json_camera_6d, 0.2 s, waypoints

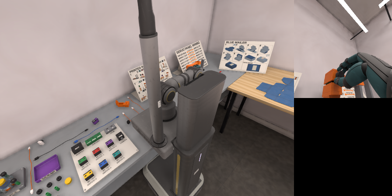R 403 -258 1180, -59 -42 69, 28 -91 -32, 17, tips 12 22 105, 20 49 105, 5 53 105. Base. Camera 785, -11 -78 -62
{"arm": {"position": [0.403, -0.258, 1.180], "rotation": [-0.760, -0.006, -0.649, 0.279, -0.906, -0.318], "gripper": 0.017, "thumb": [0.012, 0.022, 0.105], "index": [0.020, 0.049, 0.105], "middle": [0.005, 0.053, 0.105]}, "base": [0.000, 0.000, 0.000]}

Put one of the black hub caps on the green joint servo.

{"arm": {"position": [0.403, -0.257, 1.179], "rotation": [-0.760, -0.006, -0.650, 0.279, -0.906, -0.318], "gripper": 0.035, "thumb": [0.013, 0.014, 0.105], "index": [0.020, 0.062, 0.105], "middle": [0.005, 0.062, 0.105]}, "base": [0.000, -0.001, 0.000]}
